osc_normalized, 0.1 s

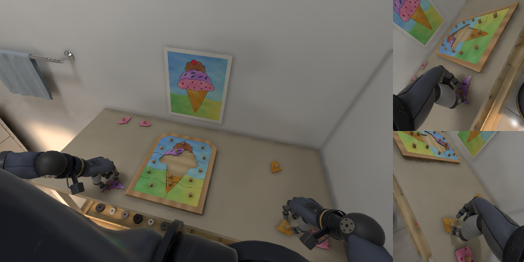R 377 -412 47, 0 -1 -100, 87 50 -1, 12, tips 15 27 124, 15 66 126, 6 43 74, -10 41 66, -21 39 59. L 366 211 21, 0 0 -100, -87 50 0, 8, tips 15 -31 125, 15 -64 125, 6 -44 74, -10 -40 66, -21 -40 59. Base. Camera 62 -170 656, 71 16 -68, 25 -97 4

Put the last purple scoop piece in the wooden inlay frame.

[0.000, 0.000, 0.000, 0.000, 0.000, 0.000, 0.74, 0.000, 0.000, 0.000, 0.000, 0.000, 0.000, 0.000, 0.000, 0.000, 0.000, 0.000, 0.000, 0.000, 0.000, 0.000, 0.000, 0.000, 0.000, 0.000, 0.000, 0.000, 0.96, 0.000, 0.000, 0.000, 0.000, 0.000, 0.000, 0.000, 0.000, 0.000, 0.000, 0.000, 0.000, 0.000, 0.000, 0.000, 0.000, 0.000, 0.000]
